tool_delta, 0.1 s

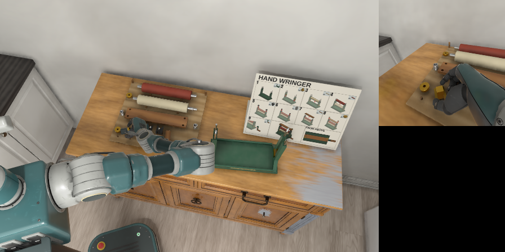R -304 1212 649, -62 78 11, 11 -5 99, 23, tips 15 21 124, 15 74 126, 6 43 74, -10 40 66, -21 39 59. Base. Camera 1256, -2 88 48, 100 2 0

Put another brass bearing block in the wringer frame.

R500498500486503515499t500500500i500500500m500500500r500500500l499500500 B500500500
